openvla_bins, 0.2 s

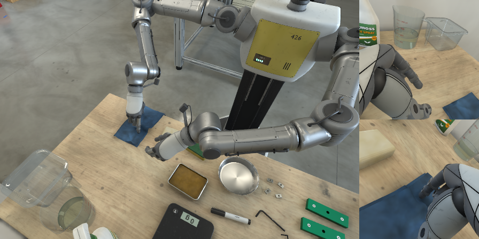R -179 12 915, -1 61 80, -11 79 -60, 67, tips 9 -10 133, 17 98 137, 7 47 80, -11 43 71. L -98 90 734, -54 4 84, 62 -65 43, 17, tips 15 -28 134, 17 -74 135, 7 -47 80, -11 -44 72. Camera 759, 1 -60 -80

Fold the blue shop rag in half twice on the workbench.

126 131 125 128 128 127 167 128 128 128 128 130 127 128 128 128 128 128 128 128 128 128 128 128 128 41 128 128 128 128 128 128 128 128 128 128 128 128
